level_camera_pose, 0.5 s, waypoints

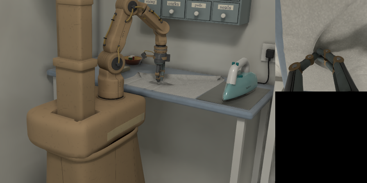R 112 443 1628, 1 100 3, 31 -3 95, 0, tips 0 -13 120, 10 -3 122, -10 -3 122. Camera 472, 1 30 95, 100 -3 0
R528611657501600503531497595000t500500500i500500500m500500500

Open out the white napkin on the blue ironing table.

R528608662501600503531497595000t500506499i500495498m500495498
